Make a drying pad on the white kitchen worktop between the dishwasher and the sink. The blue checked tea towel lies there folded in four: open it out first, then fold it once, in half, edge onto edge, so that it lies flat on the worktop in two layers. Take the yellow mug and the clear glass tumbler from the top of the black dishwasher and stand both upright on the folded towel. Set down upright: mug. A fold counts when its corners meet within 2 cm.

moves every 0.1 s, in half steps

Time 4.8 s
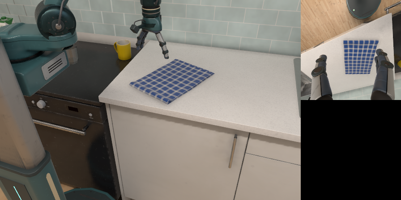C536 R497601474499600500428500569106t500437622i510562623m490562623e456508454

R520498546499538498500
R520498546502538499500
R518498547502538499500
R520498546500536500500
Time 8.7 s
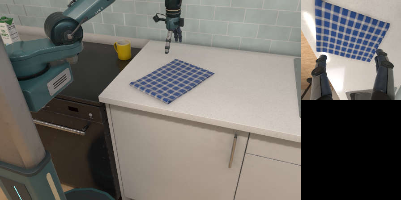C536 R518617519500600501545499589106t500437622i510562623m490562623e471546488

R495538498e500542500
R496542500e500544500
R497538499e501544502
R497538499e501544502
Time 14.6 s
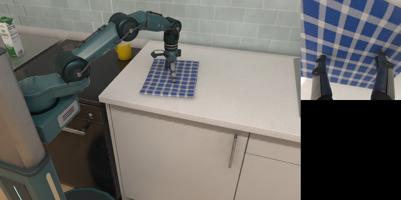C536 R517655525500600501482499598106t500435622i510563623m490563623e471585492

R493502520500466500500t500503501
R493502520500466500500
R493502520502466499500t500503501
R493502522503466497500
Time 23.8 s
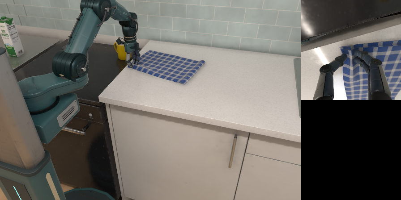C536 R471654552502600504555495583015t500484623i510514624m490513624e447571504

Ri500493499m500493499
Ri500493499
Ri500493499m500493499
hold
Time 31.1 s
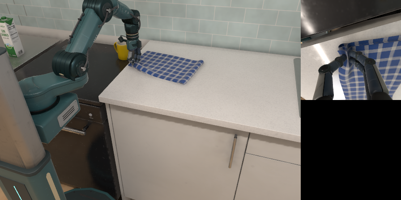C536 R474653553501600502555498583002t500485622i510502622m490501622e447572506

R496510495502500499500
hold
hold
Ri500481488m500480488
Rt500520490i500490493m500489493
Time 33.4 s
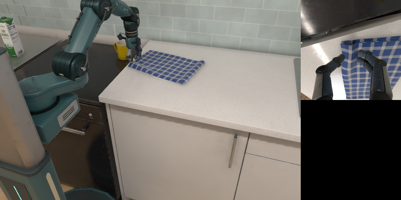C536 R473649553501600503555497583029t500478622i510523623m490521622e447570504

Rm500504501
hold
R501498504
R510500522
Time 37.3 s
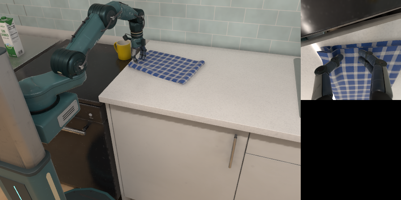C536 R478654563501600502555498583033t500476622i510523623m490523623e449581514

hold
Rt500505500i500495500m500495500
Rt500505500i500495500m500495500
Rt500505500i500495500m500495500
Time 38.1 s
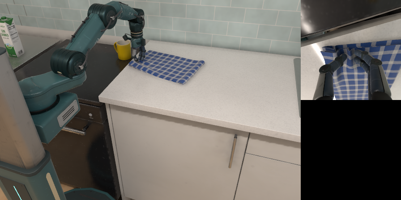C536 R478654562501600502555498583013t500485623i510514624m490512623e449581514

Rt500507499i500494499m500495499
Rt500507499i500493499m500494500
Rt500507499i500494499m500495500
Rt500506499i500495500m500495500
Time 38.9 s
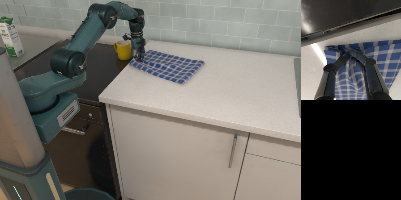C536 R478654563501600502555497583000t500491623i510503624m490504624e449581514

Rt500515493i500491495m500489494
Rt500525486i500484491m500482490
Rt500531480i500479487m500476486
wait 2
Rm500477486
R501494497498500501500
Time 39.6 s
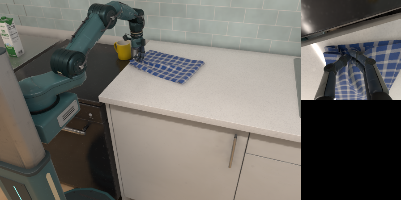C536 R478654563501600502555498583000t500494623i510503623m490503624e449581513

R503484497
R505472496498500501500
R505462496498500501500t500528481
R505468496498500501500
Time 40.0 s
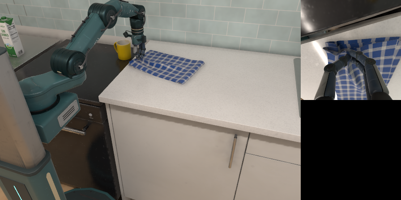C536 R479650562500600501555499584000t500494622i510503623m490503624e449581513

R502484495498500501500
hold
hold
hold
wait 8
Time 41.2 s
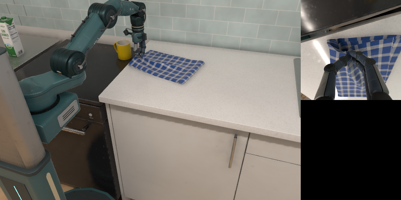C536 R480647562500600500555500584000t500494622i510503623m490503624e449581514

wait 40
R499474496
R503452497
R514456503502500499500
R524476512505500496500
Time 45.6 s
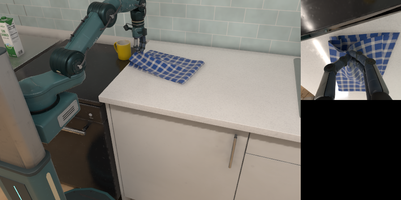C536 R481640562500600500555500584000t500494622i510503623m490503624e449580514

R531508518508500493500
R531532520510500492500
R531546518512500491500
R526546518513500491500
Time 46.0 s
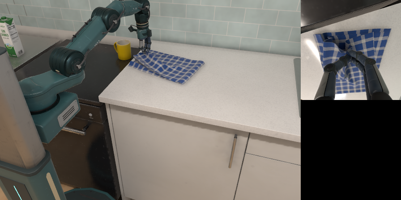C536 R488645567505600507555491583000t500494622i510503623m490503624e452586515

R520540514512500491500
R514530509510500492500
R508516503
hold
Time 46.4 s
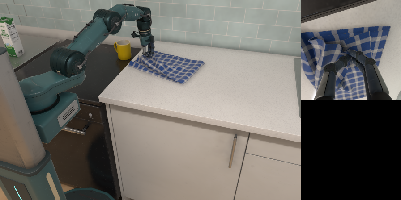C536 R491652570510599513554483582000t500494622i510503623m490503624e453588515

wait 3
Rt500525483i500482489m500480488
Rt500511492i500495495m500493494
Rt500492499i500512500m500511499
Rt500484500i500519501m500518500
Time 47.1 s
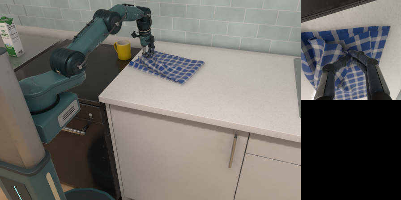C536 R492652570510599513554483582001t500491621i510508622m490507622e453588515

Rt500482501i500520501m500519500
Rt500488501i500512501m500512501
Ri500504500m500505500
hold
hold
Rt500501500
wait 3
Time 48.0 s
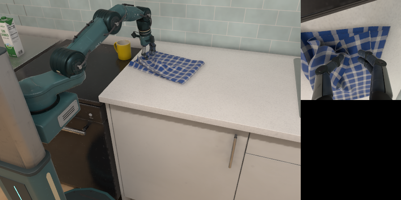C536 R491652570510599513554483582030t500477622i510522623m490522623e453588515

R495480493498500501500t500497500i500502500m500503500
R489462487497500503500
R476462477492500507500i500502500
R466474468487500511500
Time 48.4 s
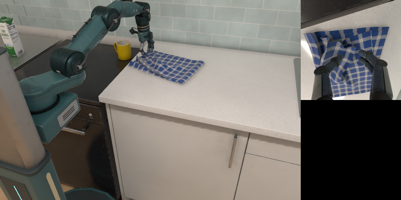C536 R488646566507599509555489583035t500475622i510524623m490525623e452584514

R464484467487500511500
R469492469488500509500
R482496481491500505500
R493498492
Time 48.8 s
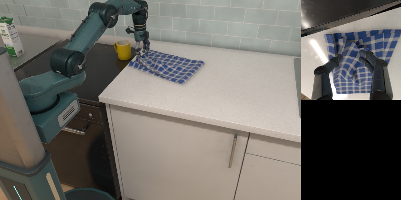C536 R483645562502600502555498584036t500474622i510524623m490525623e450580513

hold
hold
R487504494502514499500t500504500i500496500m500496500
R476508492504528500500t500505500i500495500m500495500
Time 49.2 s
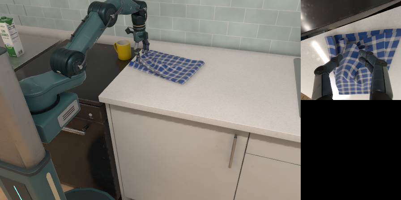C536 R481646561502600502560497580032t500476622i510523623m490523623e450579512

R469508493506534500500t500505500i500495500m500495500e489476483
R471506492504534499500t500505500i500495500m500495500
R483504494502522499500t500505500i500495500m500495500
Rt500507498i500495499m500495499
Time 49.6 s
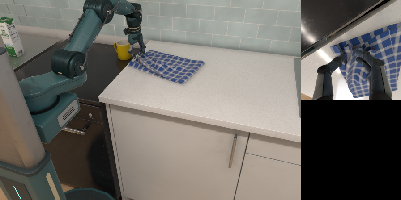C536 R477647560503600504574495567022t500482622i510518623m490518623e447575509

Rt500502500i500498500m500498500
R499498496t500506498i500495499m500495499
R499498496t500498501i500500501m500500501
Rt500498501
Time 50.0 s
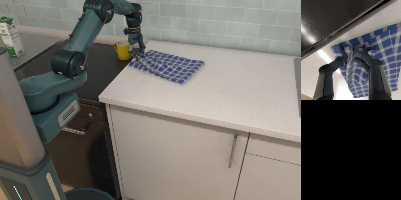C536 R477647560503600505575495566013t500486621i510514623m490514623e447574509

R499500498i500502500
R499508498i500501500m500501500
R499516498
R499520498
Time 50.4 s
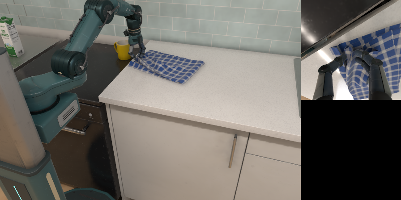C536 R477649560503600504574495567017t500484622i510515623m490516623e447575510

R501520497
R501518497
R499514498
hold
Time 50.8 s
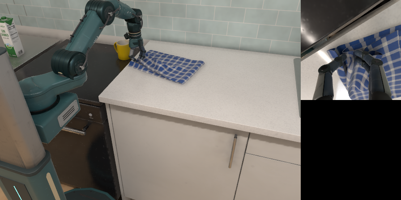C536 R477653560503600504574495567017t500484622i510515623m490516623e448577511

hold
hold
hold
R499500498
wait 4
Rt500505500i500495500m500495500
hold
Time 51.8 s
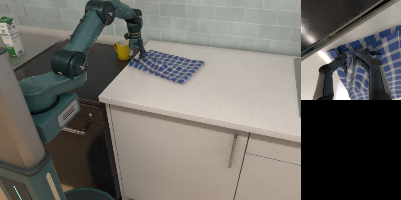C536 R477653560503600504574495567013t500486622i510513623m490514623e448577511

Rt500505500i500495500m500494500
Rt500505500i500494500m500494500
Rt500505500i500495500m500494500
Rt500505500i500494500m500494500
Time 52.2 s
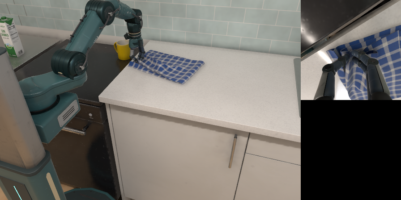C536 R477653560503600504574495567002t500492622i510508624m490508624e448577511

Rt500505500i500494500m500494500
Rt500506499i500494499m500493499
Rt500507499i500493499m500492499
Rt500507497i500493497m500493497
Rt500518490i500484492m500485492
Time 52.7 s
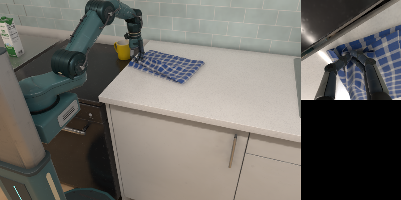C536 R477653560503600505574495567000t500493624i510506625m490505625e448577511

Rt500528481i500476486m500477486
Rt500530479i500474485m500475485
Ri500475485
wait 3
R506482500498504501500
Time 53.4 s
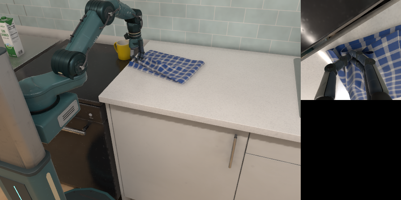C536 R477653560503600505574495567000t500494623i510503624m490503624e448577511

R515464501494506502500
R520452503493508503500
R523450504493510505500
R516466502
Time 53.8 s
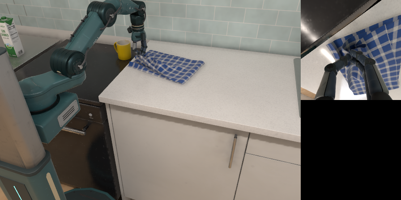C536 R481644561500600500578500562000t500494623i510503624m490503624e449580513

hold
hold
hold
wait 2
R531482497507514495500
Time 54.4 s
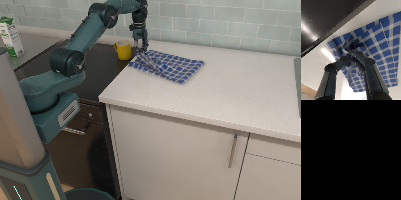C536 R482643561500600500579500562000t500494623i510503624m490503624e450581514

R561468496515528490500
R573464494520532486500
R571464494520530486500
R568466493520528486500
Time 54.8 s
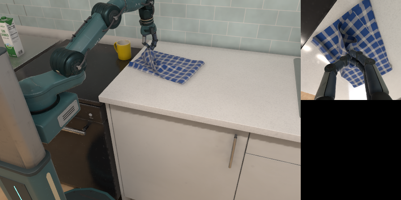C536 R496636561510599511589487543000t500494623i510503624m490503624e454580510

R566468494522528485500
R567470489522528485500
R565474486521530488500
R567478480522530490500
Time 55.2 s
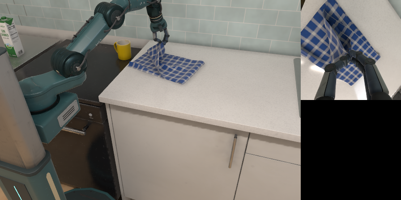C536 R511630559523595523594473520000t500494623i510503624m490503624e458579505

R567480479522530490500
R566482477522530490500
R566482477522530491500
R566482477522530491500
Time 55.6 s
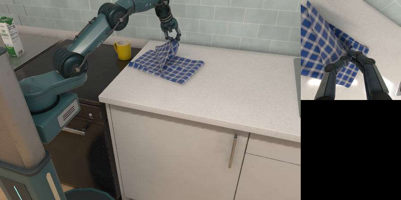C536 R526626555535589531594465494000t500494623i510503624m490503624e462578500

R564484477524530489500
R562484476523528487500
R562484476523528487500
R562488472524530489500
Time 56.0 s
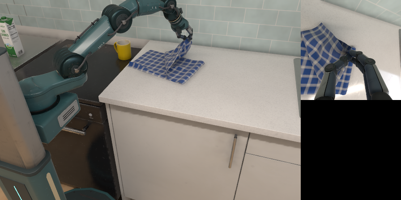C536 R540623551549580536587461468000t500494623i510503624m490503624e465579497

R562494466522530491500
R563502452523530493500
R562508444524528495500
R559514441525528493500e522502464
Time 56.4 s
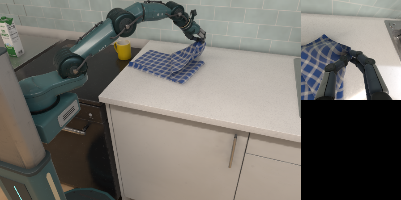C536 R554623542560571537575465444000t500494623i510503624m490503624e470581492

R556516440526528490500e521498464
R554516439526526490500e518504469
R552518439526526490500
R552518441526526490500
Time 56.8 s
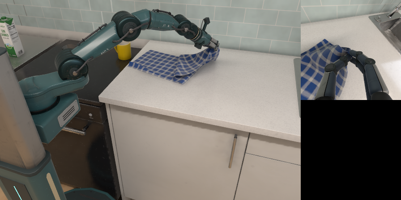C536 R567627529572559536560474425000t500494623i510503624m490502624e474582485

R554516439526526490500
R555516438525528488500
R551516444524526489500
R528510468515516494500
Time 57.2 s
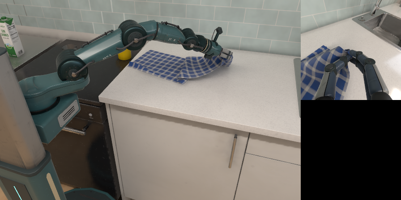C536 R579631516582547531543485411000t500494623i510503624m490502624e479590480

hold
R497496499501500497500
R497496497
hold
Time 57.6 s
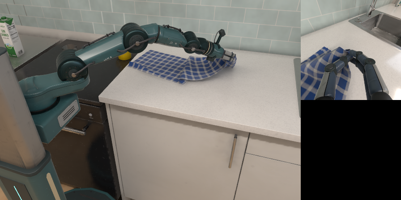C536 R581631515584545531540487409000t500494623i510503624m490502624e480591479

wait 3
R496498500
hold
R496496500
hold
hold
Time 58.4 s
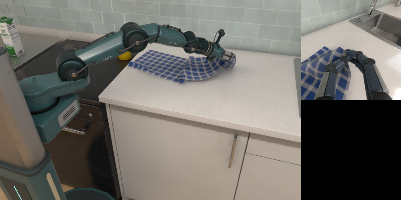C536 R580631515584546531540487409000t500494623i510503624m490502624e480591480

hold
R508514460510510498500
R522530423521520498500
R530536405525524497500
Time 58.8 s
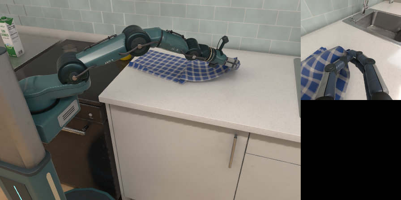C536 R583634507586543527533493406000t500494623i510503624m490502624e482591474

R529536409525522497500
R526536413525522497500
R524536412525522497500
R523536410523522498500
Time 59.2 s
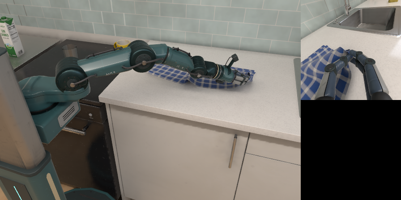C536 R590643485591537519515512402000t500494623i510503624m490502624e486600462

R521534409521522498500
R516532413520522501500
R510530419518520502500
R505524434514516503500
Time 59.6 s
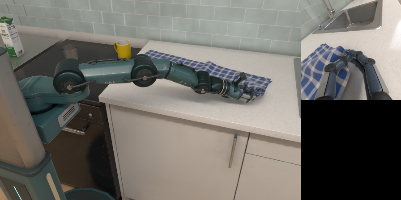C536 R594651467593536510501525403000t500494623i510503624m490502624e487609454

R502518450511512502500
R500508472
hold
hold
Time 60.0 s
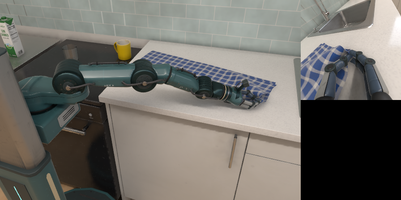C536 R594652462593536508497529404000t500494623i510503624m490502624e488613451

hold
R496498500
hold
Rt500528480i500477486m500478486
Rt500519487i500486491m500487491
